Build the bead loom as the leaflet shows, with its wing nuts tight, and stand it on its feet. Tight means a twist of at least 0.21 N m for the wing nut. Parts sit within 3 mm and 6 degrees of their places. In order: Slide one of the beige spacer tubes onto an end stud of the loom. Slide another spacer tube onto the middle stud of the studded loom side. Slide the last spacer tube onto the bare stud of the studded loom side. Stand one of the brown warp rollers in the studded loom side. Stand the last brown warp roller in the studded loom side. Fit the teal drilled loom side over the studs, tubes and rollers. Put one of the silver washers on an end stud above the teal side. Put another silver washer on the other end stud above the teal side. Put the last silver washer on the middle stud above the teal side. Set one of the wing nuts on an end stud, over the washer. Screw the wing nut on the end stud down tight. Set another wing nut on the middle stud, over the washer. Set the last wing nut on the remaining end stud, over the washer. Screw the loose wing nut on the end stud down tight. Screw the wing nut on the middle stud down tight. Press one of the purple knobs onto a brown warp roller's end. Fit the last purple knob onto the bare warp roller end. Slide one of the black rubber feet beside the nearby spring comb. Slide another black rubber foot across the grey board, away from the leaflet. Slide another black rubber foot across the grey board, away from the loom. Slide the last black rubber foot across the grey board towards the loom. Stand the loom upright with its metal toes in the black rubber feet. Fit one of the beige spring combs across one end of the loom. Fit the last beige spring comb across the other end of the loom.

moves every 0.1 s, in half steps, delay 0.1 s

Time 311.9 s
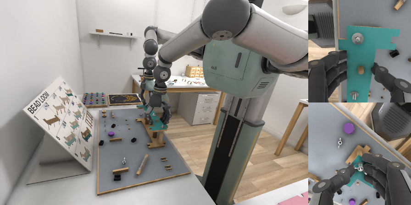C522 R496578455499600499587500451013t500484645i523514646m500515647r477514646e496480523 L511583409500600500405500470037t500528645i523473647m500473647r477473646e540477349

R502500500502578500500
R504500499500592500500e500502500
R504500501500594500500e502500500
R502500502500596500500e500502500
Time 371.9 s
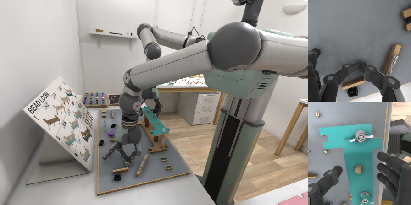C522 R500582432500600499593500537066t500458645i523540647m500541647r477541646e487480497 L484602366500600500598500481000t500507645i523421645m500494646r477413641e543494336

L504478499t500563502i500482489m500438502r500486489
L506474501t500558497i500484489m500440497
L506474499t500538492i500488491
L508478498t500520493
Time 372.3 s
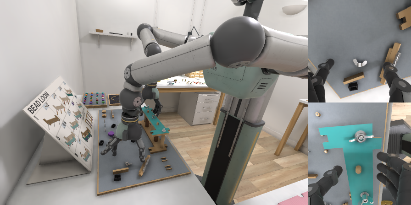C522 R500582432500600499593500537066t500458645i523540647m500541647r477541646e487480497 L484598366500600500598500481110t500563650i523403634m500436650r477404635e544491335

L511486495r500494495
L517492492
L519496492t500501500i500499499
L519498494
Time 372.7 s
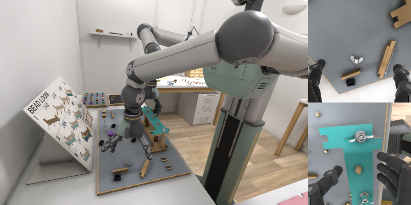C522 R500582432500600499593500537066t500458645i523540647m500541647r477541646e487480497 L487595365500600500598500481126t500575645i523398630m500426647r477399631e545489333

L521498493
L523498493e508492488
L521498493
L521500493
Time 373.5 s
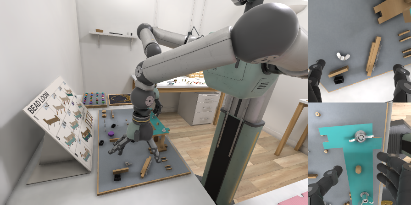C522 R500582432500600499593500537066t500458645i523540647m500541647r477541646e487480497 L495595362500600500598500481126t500575645i523397629m500426647r477398630e550487325

L521498493
L521498493
L519498494
L519498494
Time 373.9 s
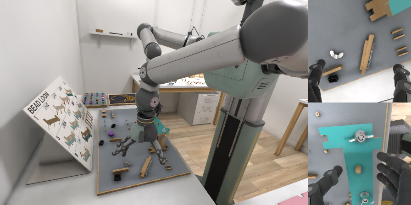C522 R500582432500600499593500537066t500458645i523540647m500541647r477541646e487480497 L499595361500600500598500481126t500575645i523397629m500426647r477398630e552487323

L519498494
L520500496
L514504497
L508508498
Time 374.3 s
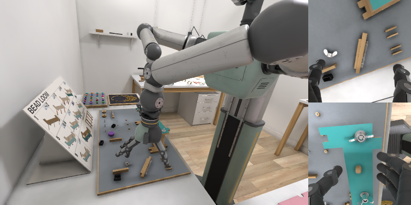C522 R500582432500600499593500537066t500458645i523540647m500541647r477541646e487480497 L502595360500600500598500481126t500575645i523397629m500426647r477398630e554487320

L504506499
L502504500
L502502500
hold
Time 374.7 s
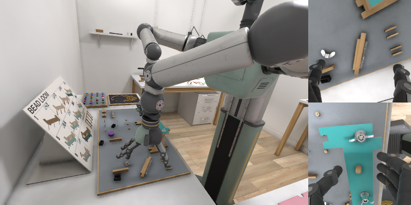C522 R500582432500600499593500537066t500458645i523540647m500541647r477541646e487480497 L502597359500600500598500481126t500575645i523397629m500426647r477398630e554488320

hold
L502504500
L502508500
L500514500
L500516500
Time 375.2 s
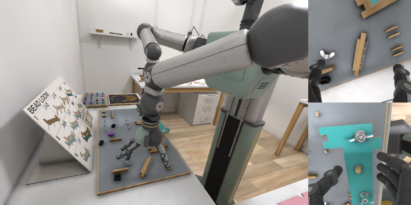C522 R500582432500600499593500537066t500458645i523540647m500541647r477541646e487480497 L502598359500600500598500481126t500575645i523397629m500426647r477398630e554489320

L500516502
L500512502
L502506500
hold
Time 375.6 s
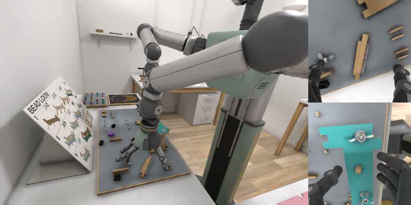C522 R500582432500600499593500537066t500458645i523540647m500541647r477541646e487480497 L502601360500600500598500481126t500575645i523397629m500426647r477398630e553491321

hold
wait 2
L502500500
L500500498
L499500496m500501500
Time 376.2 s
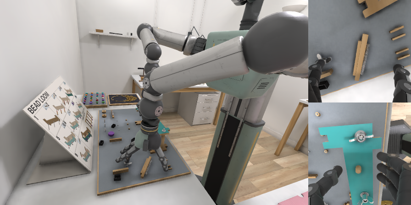C522 R500582432500600499593500537066t500458645i523540647m500541647r477541646e487480497 L502602359500600500598500481126t500575645i523397629m500426646r477398630e553491321

L501500494
L500500492
L500500490
L500500490
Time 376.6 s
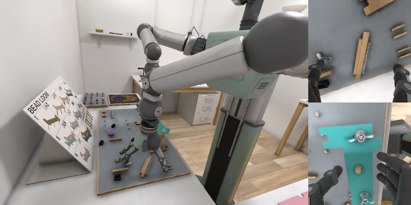C522 R500582432500600499593500537066t500458645i523540647m500541647r477541646e487480497 L501602358500600501598500481126t500575645i523397629m500425646r477398630e554491320

L500500490m500502501
L498500492
L498498492e495496507
R502498500 L501498494m500502501
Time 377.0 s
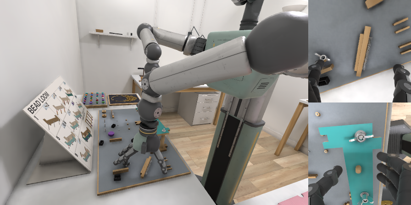C522 R500582432500600499593500537066t500458645i523540647m500541647r477541646e487480497 L500602356500600501598500481126t500575645i523397629m500426646r477398630e554491320

hold
hold
Lm500500501
Lm500499500
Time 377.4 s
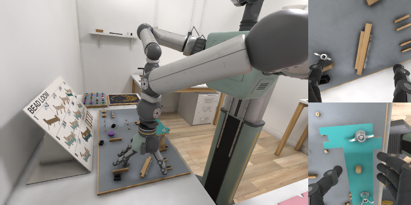C522 R500582432500600499593500537066t500458645i523540647m500541647r477541646e487480497 L500602355500600500598500481126t500575645i523397629m500427647r477398630e554490320

hold
hold
L502498498
L501498496
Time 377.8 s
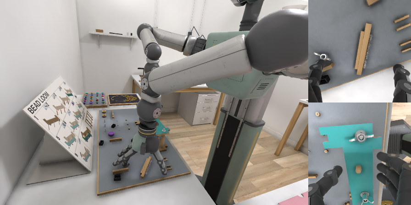C522 R500582432500600499593500537066t500458645i523540647m500541647r477541646e487480497 L500602355500600500598500481126t500575645i523397629m500426647r477398630e554490320

L501496496
L501492496
L502488498
L502484500
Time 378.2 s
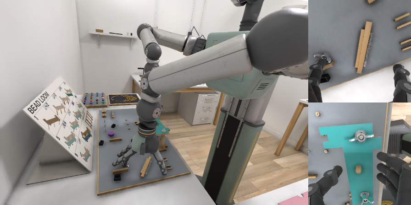C522 R500582432500600499593500537066t500458645i523540647m500541647r477541646e487480497 L500601355500600500598500481126t500575645i523397629m500426647r477398630e554490320

L502478502
L503474503
L503476505
L503480505
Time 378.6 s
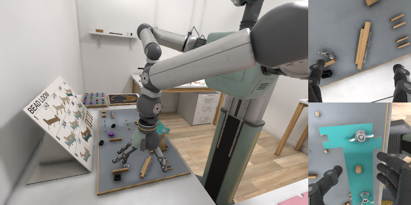C522 R500582432500600499593500537066t500458645i523540647m500541647r477541646e487480497 L500596355500600501598500481126t500575645i523397629m500426647r477398630e555487319

L504488501
hold
L502498500
hold
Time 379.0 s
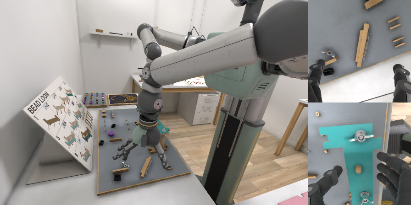C522 R500582432500600499593500537066t500458645i523540647m500541647r477541646e487480497 L500594355500600500598500481126t500575645i523397629m500426647r477398630e555486319

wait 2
Rt500504500i500496500m500496500r500496500 L500500502500506500500t500497500m500504500
Rt500507500i500493500m500493500r500493500 L497500503500514500500t500493500m500507500
Rt500510500i500490500m500490500r500490500 L495498503500524500500t500491499m500509499
Rt500505500i500495500m500495500r500495500 L493498504500530500500t500490499m500510499
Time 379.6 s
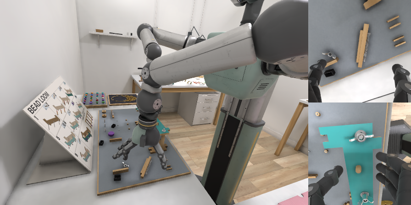C522 R500582432500600499593500537058t500461645i523536647m500537647r477537646e487480497 L499595356500600500597500474121t500571646i523397629m500432647r477398630e554486320

Rt500505500i500495500m500495500r500495500 L490498502500534500500t500491499m500510499e487490517
Ri500499500m500499500r500499500 L490500502500534500500t500492500m500510500e487488517
Rt500506499i500497500m500497500r500497500 L491500504500534500500t500493500m500511500
Rt500502500i500498500m500498500r500498500 L493502504500536500500t500494500m500511500
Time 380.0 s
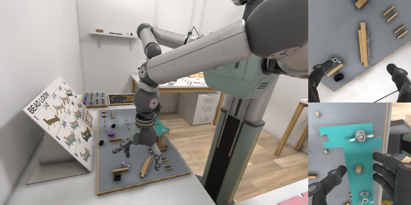C522 R500582432500600499593500537048t500466645i523532647m500532647r477532647e487479497 L497594356501600500589500454101t500561645i523397629m500443646r477398630e553484323

Rt500503500 L490500502500536502500t500493499m500512500
Rt500506499i500496499m500496499r500496499 L490500502500534500500t500493499m500512500
Rt500508498i500495499m500495499r500495499 L490498502500534500500t500492499m500512500
Rt500506498 L491498504500534500500t500492500m500512500
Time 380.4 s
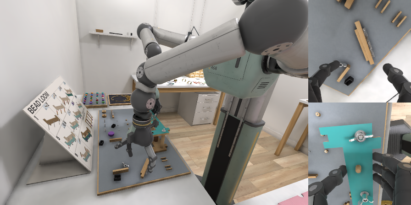C522 R500582432500600499593500536044t500469645i523530646m500530646r477530646e487479497 L495595357501600500571499429077t500553645i523397629m500458646r477398630e550483326

Rt500504499i500497500m500497500r500497500 L491498504500534500500t500491500m500512500
Rt500502500i500498500m500498500r500498500 L490498502500534500500t500491500m500512500
L488498503500534502500t500491500m500512500
Rt500502500i500498500r500498500 L488500503500534502500t500491500m500512500
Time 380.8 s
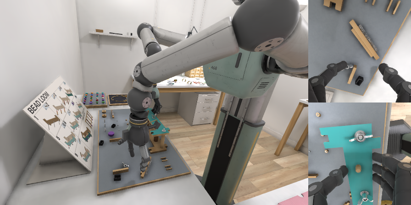C522 R500582432500600499593500536043t500469644i523530646m500530646r477530646e487479497 L492595358501600500550500413054t500544645i523397629m500472646r477398630e549482329

L490500502500534500500t500489500m500511500e492508512
Rt500503500 L490500502500534500500t500488500m500505500
Rt500504500 L491498504500534500500t500488500m500504500
L490496502500534500500t500488500e491504514
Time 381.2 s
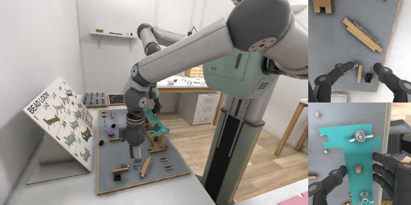C522 R500582432500600499593500536044t500469645i523530647m500530646r477531646e487480497 L489595358501600500526500403032t500532645i523397629m500483647r477398630e547482332

L490498502500534500500t500488500m500502500e493512508
Rt500503500 L490500502500534500500t500497500m500502500e492510510
Rt500502500i500498500m500498500r500498500 L490500502500536500500t500497499i500502502m500507498r500501501e491504514
Rt500501500 L490500502500536500500t500499500i500500501m500501500r500500499e491506514
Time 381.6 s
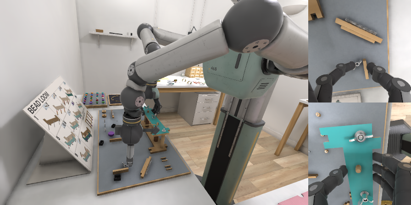C522 R500582432500600499593500536044t500469645i523530647m500531646r477531646e487480497 L487595359501600500503500400020t500522645i523397629m500485647r477398630e546483333

L488502503500534502500t500495500m500499500e492514510
Ri500499500r500499500 L489504505500534502500m500497501e491512514
Rm500499500 L489508505500534500500t500496500e490510519
L489508505500536500500t500498499m500504499r500497497e490514519
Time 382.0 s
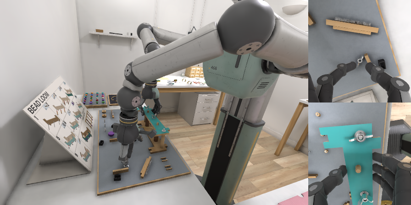C522 R500582432500600499593500536045t500468645i523531647m500531647r477531647e487480497 L484596360501600500474500404015t500519645i523399630m500486646r477402633e544485336

L489508505500534500500t500499500m500499500r500496496e489520517
Rm500498500 L488510503498532500500t500499500m500499500r500498498e489518517
Rr500498500 L490508502500526502500r500495496e491514516
L495506503500518502500e494510510
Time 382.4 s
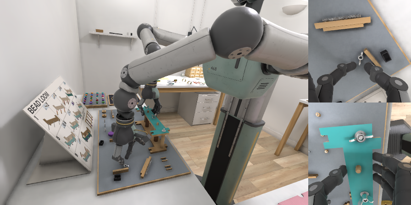C522 R500582432500600499593500536045t500468645i523531647m500531647r477531647e487480497 L481598361501600499450500413014t500517645i523399630m500486646r477403634e542487339

L498500500e497510505
L502498500500502500500
hold
Rt500501500
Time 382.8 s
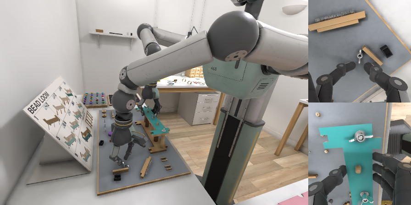C522 R500582433500600499593500536045t500468645i523531647m500531647r477531647e487480497 L480599361500600500445500416014t500517645i523399630m500485646r477399630e542488339

hold
L502502498
L502506498
L502510500
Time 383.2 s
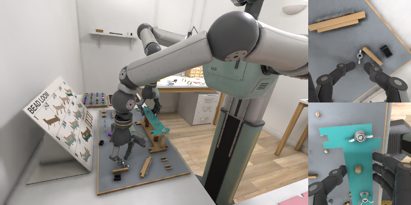C522 R500582433500600499593500536045t500468645i523531647m500531647r477531647e487480497 L480600361500600500446500416014t500517645i523399630m500485646r477398630e542489339

L502512500
L502512500
L502512500
L502510500
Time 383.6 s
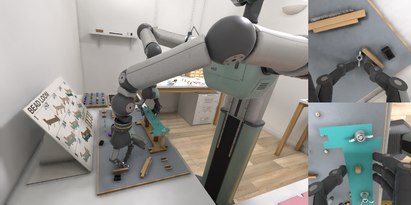C522 R500582432500600499593500536045t500468645i523531647m500531647r477531647e487480497 L480602361500600500446500416014t500517645i523399630m500485646r477398630e542490340

L502508500
hold
hold
hold
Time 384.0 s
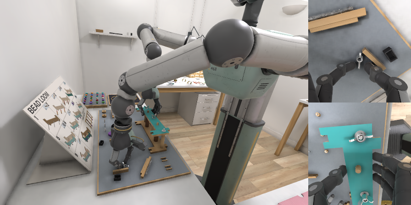C522 R500582432500600499593500536045t500468645i523531647m500531647r477531647e487480497 L480604361500600500445500416014t500517645i523399630m500485646r477398630e542492340

L506498499
L508500500
hold
L504498499
hold
